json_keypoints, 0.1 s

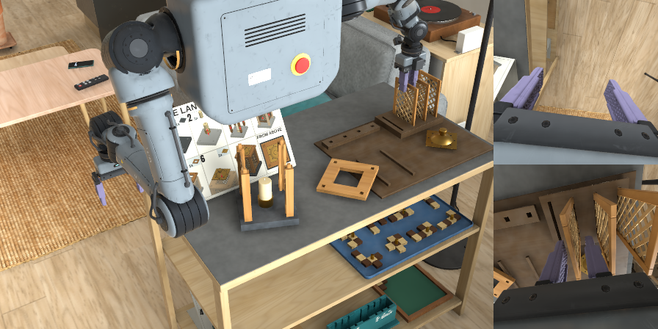R 327 -765 983, -1 0 -100, 1 -100 0, 30. L 275 280 1001, 0 0 -100, 0 100 0, 94. Base. Camera -991 533 1966, 72 -36 -59, -48 -87 -5
{"right": {"points": [328.4, -764.7, 1102.9, 327.1, -740.1, 982.9, 327.7, -789.7, 982.9]}, "left": {"points": [274.6, 279.7, 1121.3, 274.6, 336.7, 1001.3, 274.6, 222.7, 1001.3]}, "base": [0.0, 0.0, 0.000]}

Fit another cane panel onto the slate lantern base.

{"right": {"points": [328.5, -764.6, 1086.5, 327.5, -740.2, 966.4, 328.1, -789.9, 966.6]}, "left": {"points": [274.5, 279.6, 1120.9, 274.5, 336.6, 1000.9, 274.5, 222.6, 1000.9]}, "base": [0.1, 0.0, 0.000]}
